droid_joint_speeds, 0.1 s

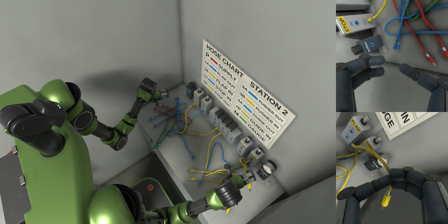R joints 18 5 129 22 -112 12, 580 -306 283, 89 -4 -46, 41 -40 82, 0, tips 0 -8 129, 12 4 131, -12 4 131. L joints 19 5 114 -13 -113 -40, 542 372 151, 64 0 -77, -72 34 -60, 23, tips 0 21 130, 12 -20 130, -12 -20 131. Torso joints 681. Base. Camera 212 -380 1277, 22 48 -85, 83 -54 -10

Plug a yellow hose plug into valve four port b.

[-0.21, 0.05, 0.18, -0.44, 0.06, -0.51, 1.00, 0.000, 0.000, 0.000, 0.000, 0.000, 0.000, 0.000, 0.000, 0.000, 0.00, 0.00, 0.00, 0.00, 0.00, 0.00, 0.81, 0.000, 0.000, 0.000, 0.000, 0.000, 0.000, 0.000, 0.000, 0.000, 0.000, 0.000, 0.000, 0.00]
